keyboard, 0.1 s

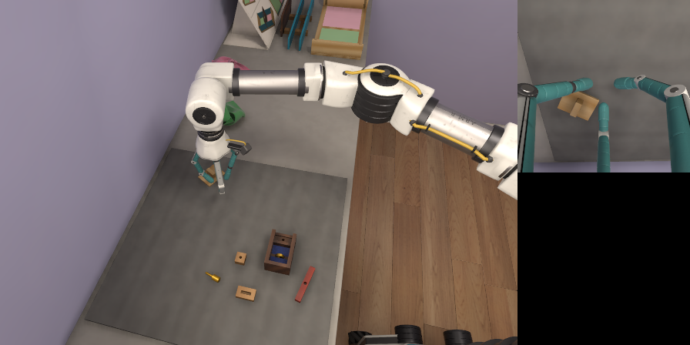R -133 782 551, -3 100 3, -72 0 -69, 34, tips 0 -24 200, 20 11 200, -20 11 200. Camera 846, -3 80 60, 100 3 0

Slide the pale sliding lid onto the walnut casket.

> a4 w6
